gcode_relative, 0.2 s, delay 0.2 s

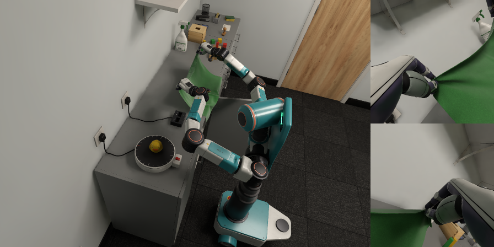R 598 -709 1062, 57 -31 -76, 67 -36 65, 0, tips 16 42 123, 23 52 120, 6 48 123, -8 29 64, -17 31 56. L 599 -285 1047, 50 -34 -80, -66 45 -61, 0, tips 19 -53 120, 23 -63 123, 5 -42 121, -12 -48 119, -28 -50 106. Camera 303 941 2086, 13 -66 -74, -95 -28 9

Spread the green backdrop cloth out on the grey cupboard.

T1 G91 G1 X0.1 Y0.3 Z-0.6
T2 G91 G1 X0.5 Y-0.2 Z-0.4
